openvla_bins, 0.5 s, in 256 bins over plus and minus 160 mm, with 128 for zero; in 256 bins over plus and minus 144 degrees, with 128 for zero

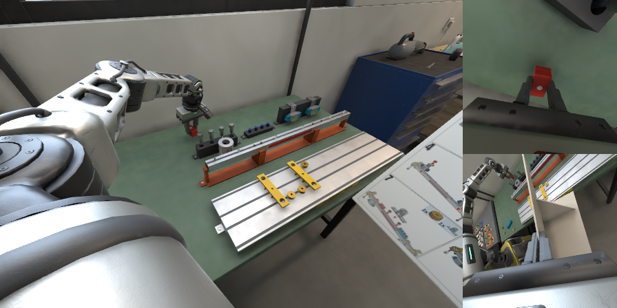R 490 22 158, -56 24 79, 83 16 54, 3. L -176 -110 784, -18 61 77, -73 44 -52, 29. Base. Head 43 43. Camera 508, 0 -73 -68

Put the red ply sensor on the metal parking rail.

128 128 128 128 128 128 0 161 104 42 128 146 144 44 128 128 128 128 128
